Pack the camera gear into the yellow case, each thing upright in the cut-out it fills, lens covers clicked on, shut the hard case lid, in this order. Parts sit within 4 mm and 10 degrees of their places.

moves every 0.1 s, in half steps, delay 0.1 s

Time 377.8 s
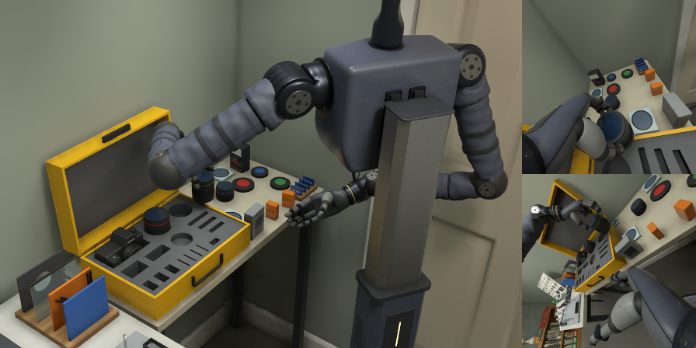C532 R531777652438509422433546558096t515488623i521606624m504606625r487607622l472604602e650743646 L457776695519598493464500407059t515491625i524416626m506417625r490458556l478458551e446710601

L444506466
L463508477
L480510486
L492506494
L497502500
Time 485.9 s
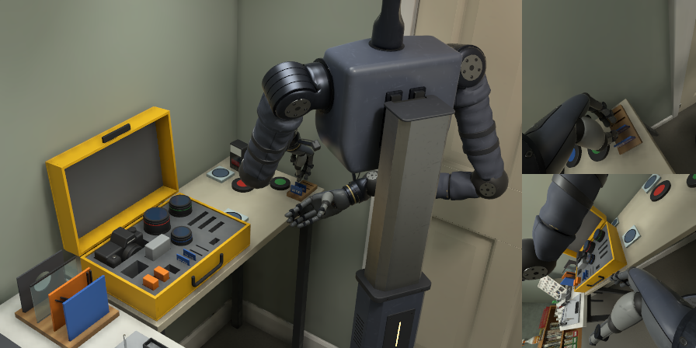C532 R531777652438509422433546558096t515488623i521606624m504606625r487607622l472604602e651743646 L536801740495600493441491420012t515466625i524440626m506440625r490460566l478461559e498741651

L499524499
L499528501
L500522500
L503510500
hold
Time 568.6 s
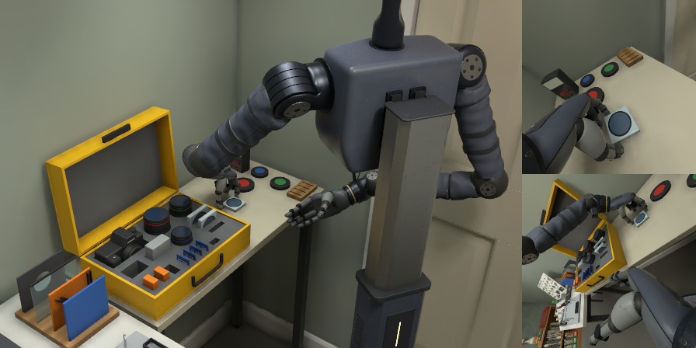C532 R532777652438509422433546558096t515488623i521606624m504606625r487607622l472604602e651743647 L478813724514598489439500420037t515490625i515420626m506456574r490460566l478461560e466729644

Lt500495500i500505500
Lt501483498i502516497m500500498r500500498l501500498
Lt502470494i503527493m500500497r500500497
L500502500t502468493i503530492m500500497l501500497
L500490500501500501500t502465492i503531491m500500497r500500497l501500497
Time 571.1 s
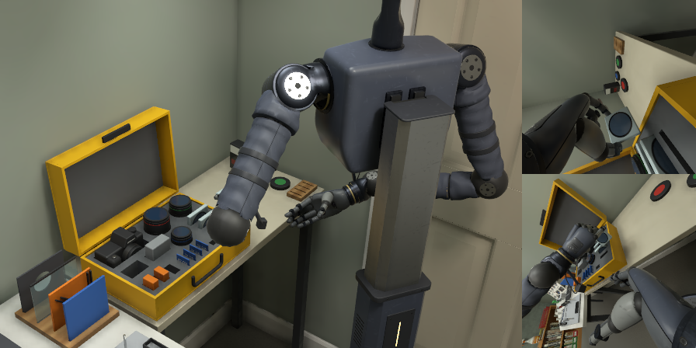C532 R531777652438509422433546558096t515488623i521606624m504606625r487607622l472604602e651743647 L477779681431550552441502420035t514488624i517422625m506455563r490458556l478458551e490725563

L493508459514500523500t504467493r500499500
L493512462510500518500
L493510467510500518500
L493510470511498517500e619506546
L492512469513498516500e575504539
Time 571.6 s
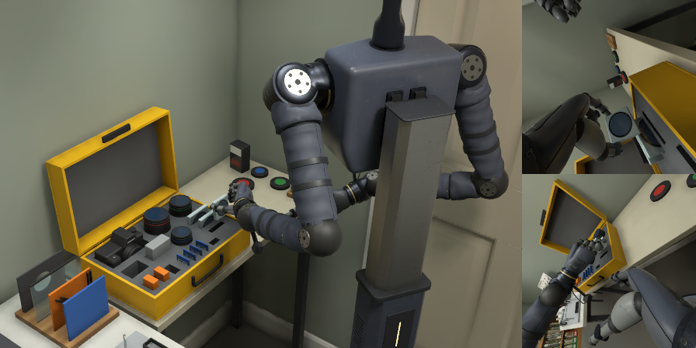C532 R532777652438509422433546558096t515488623i521606624m504606625r487607622l472604602e651743647 L474780671423530557440500420035t515488624i517422625m506455563r490457556l478458551e537728567

L487516467514500517500e545506531
L489518474511500514500e523508523
L493516484506498509500t504466492e507506513
L497510494e497504503
L499506499501500501500e494502497
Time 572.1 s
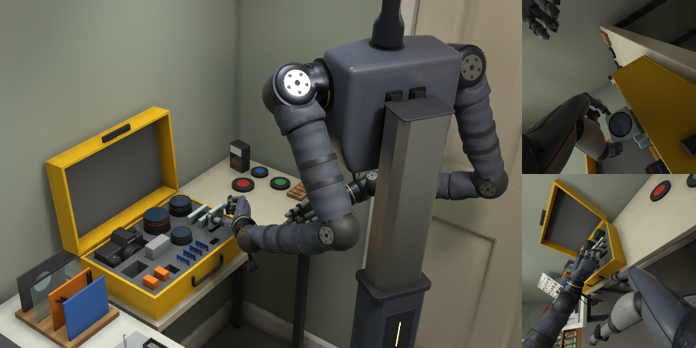C532 R531777652438509422433546558096t515488623i521606624m504606625r487607622l472604602e651743647 L472784665421518558441500419035t516488624i517422625m506455563r490457556l478458551e543730572

Le494500497
hold
hold
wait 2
L501502501
L503504503497498500500e494498494
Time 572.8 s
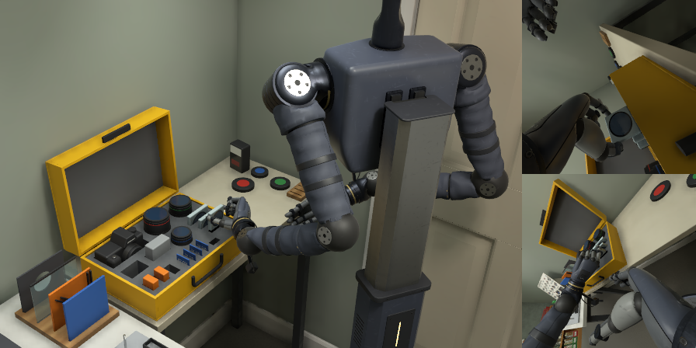C532 R532777652438509422433546558096t515488623i521606624m504606625r487607622l472604602e651743647 L472784665421518558441500419035t516488624i517422625m506455563r490457556l478458551e542730572

L503506503e490500493
L501508501e492502497
L500512500t504467492e493504501
L500512500e494504503
L501512499e494504503
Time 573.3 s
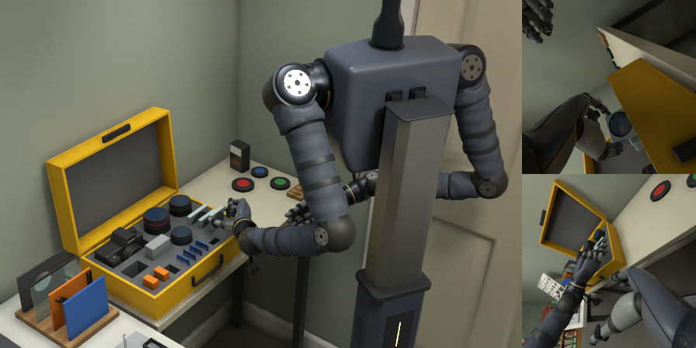C532 R531777652438509422433546558096t515488623i521606624m504606625r487607622l472604602e651743647 L472787666420518557441499419035t517488624i517422625m506455563r490457556l478458551e540730571

L500510500e493504501
L500510500e493504501
L500512500e493504501
L500512500e493504501
L501512501e494504503
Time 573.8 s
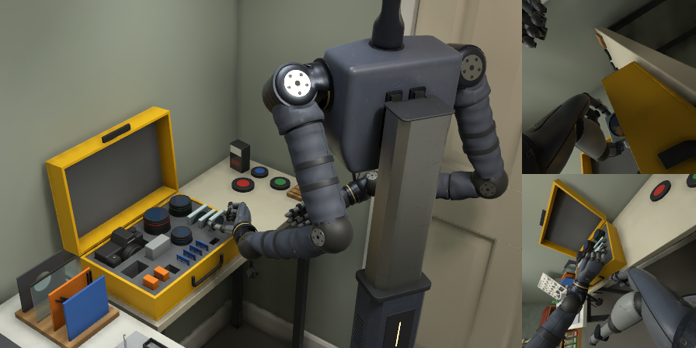C532 R531777652438509422433546558096t515488623i521606624m504606625r487607622l472604602e651743647 L472790666420518557441499419035t518488624i517422625m506455563r490457556l478458551e539731572

L501512501e494504503
L500510500e493504501
L500510500e493504501
L500510500e492502500
L500506500e490500499
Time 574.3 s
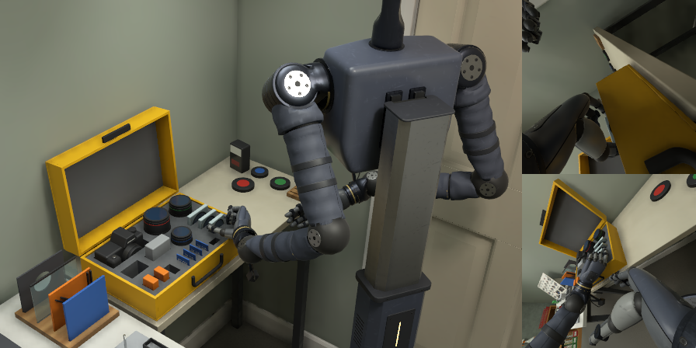C532 R531777652438509422433546558096t515488623i521606624m504606625r487607622l472604602e651743647 L472793666420518558441499419035t517488624i517422625m506455563r490457556l478458551e537732572

L500504500
hold
hold
Lt502479497i500520496
Lt500496500i500503500e492498491
L499500499t500501500i500499500
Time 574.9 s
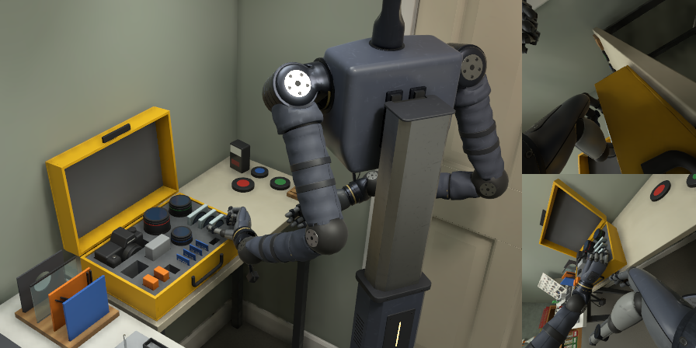C532 R532777652438509422433546558096t515488623i521606624m504606625r487607622l472604602e650743647 L473793666420518557441499419035t516489624i516422625m506455563r490457556l478458551e535732571

L499498499t501502500i501498500e489496489
L500496500t501503500i501497500e489496491
L500496500t501506500i501494500m500500502r500501501l500501501e489496491
L500492500t500506500i500492500m500501505r500500503l500500503e490496490
L500486500t499503500i499495500m500502507r500501504l500501504e493494487
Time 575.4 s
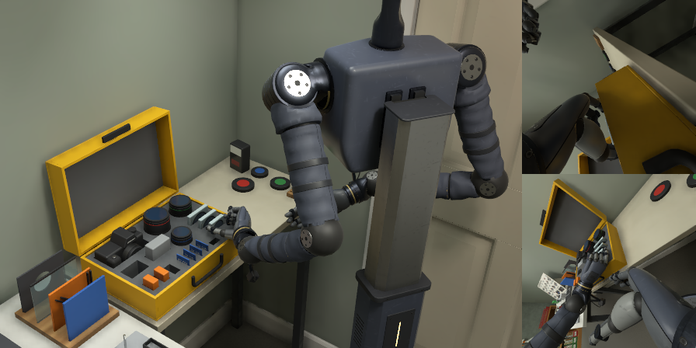C532 R531777652438509422433546558096t515488623i521606624m504606625r487607622l472604602e651743647 L472793666420518557441499419044t517494624i517416626m506455564r490458557l478459552e533731569

L500480500t499500500m500501507r500503505l501503504
L501480499i499500500m500500506r500502506l501502505
L501486501t499499500r500501505
Lm500500502
L500500500t500499500m500500501r500500502l500500501
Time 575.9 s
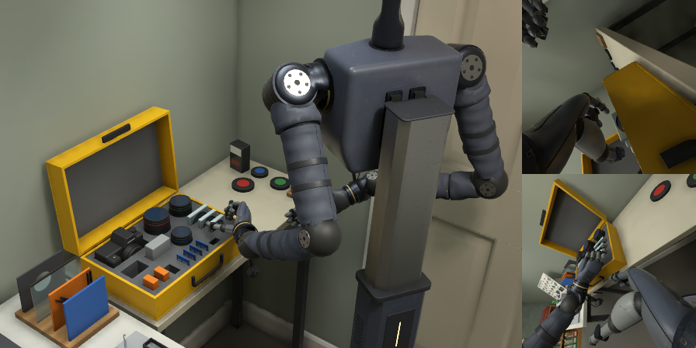C532 R531777652438509422433546558096t515488623i521606624m504606625r487607622l472604602e651743647 L473788666420518557441499419046t515496624i515412626m506457573r490460564l479461558e532730566

Lt500499500
hold
Lt500502500i501497500m500500504
Lt500507501i503491501m499498521
Lt500513500i506486500m499478542
Lt500514498i506487498m500445544
Lt500510498i505492498m501447528
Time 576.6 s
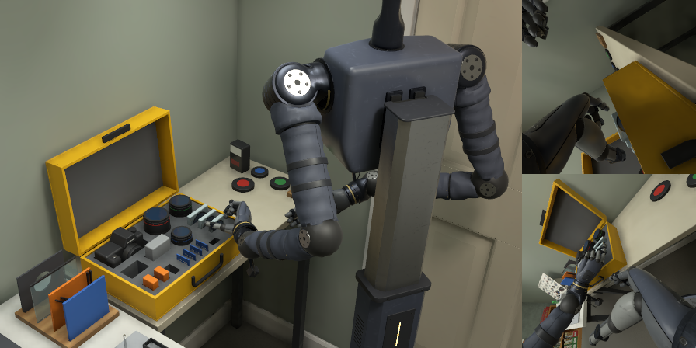C532 R532777652438509422433546558096t515488623i521606624m504606625r487607622l472604602e651743647 L473788666420518557441499419067t515505625i520400626m505446609r490460566l478461559e532730566

Lm501461508
Lm501483500
hold
L500496500t500496501i500507501m500504499
L500482506499500499500t500488501i500515501m500511499
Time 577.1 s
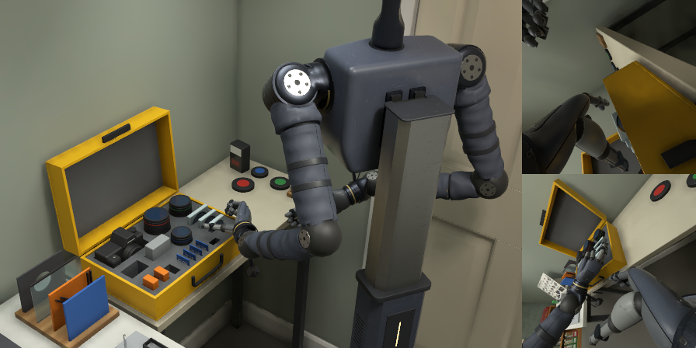C532 R531777652438509422433546558096t515488623i521606624m504606625r487607622l472604602e651743647 L473788666420518557441499419096t515512623i523394624m506395626r490460566l478461559e532729566

L503464517497502497500t500485501i500514501m500512500
L504450547494502491500t500487500i500511500m500513500
L507448575489502486500t500488500i500510500m500513500
L509456595485504482500t500495500i500503500m500503500
L511466602483504480500t501484500i500508500m500506500r500499498l501500499
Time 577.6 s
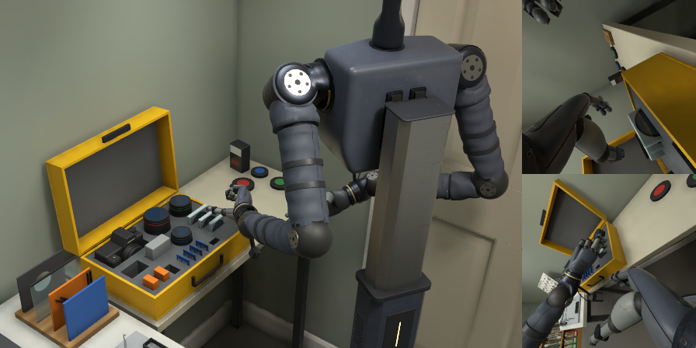C532 R532777652438509422433546558096t515488623i521606624m504606625r487607622l472604602e651743647 L474778678423528557440499420063t515493624i523415626m506415625r490460566l478461559e517730564

L512476603485504479500t500497500i500501500m500502500r500499500l501500500
L512482603485504479500t500487499i500507499m500508499r500500498l500500499
L511484602482504479500t499504500i500499500m500501500r500501501l500500501e385528597
L511486602482504479500e403522610
L512488603482504479500t500507500r500500501e419518620
